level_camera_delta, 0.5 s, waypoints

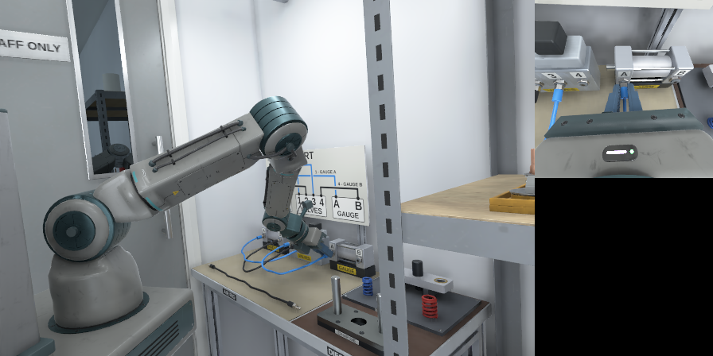R 155 326 1000, 65 65 39, 60 -13 -79, 13. Base. Camera 389, -1 8 100, 100 8 0

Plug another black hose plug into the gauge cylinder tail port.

R498497498500500499511 B500500500
